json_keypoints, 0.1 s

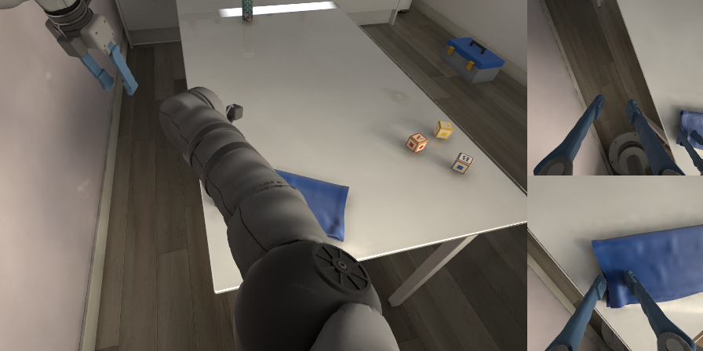R 630 144 760, 28 -5 -96, 13 -99 9, 38. L 684 447 906, 27 4 -96, 13 -99 0, 44. Camera 272 -82 1290, 60 25 -76, 41 -91 2
{"right": {"points": [595.5, 149.3, 875.1, 625.9, 172.2, 757.7, 633.4, 115.0, 762.7]}, "left": {"points": [651.0, 442.4, 1021.6, 688.0, 415.4, 906.1, 679.5, 478.9, 906.3]}}

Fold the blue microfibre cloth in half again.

{"right": {"points": [595.5, 143.7, 873.2, 626.1, 165.1, 755.9, 633.2, 111.1, 760.6]}, "left": {"points": [651.2, 442.4, 1021.4, 688.1, 415.3, 906.0, 679.6, 478.9, 906.2]}}
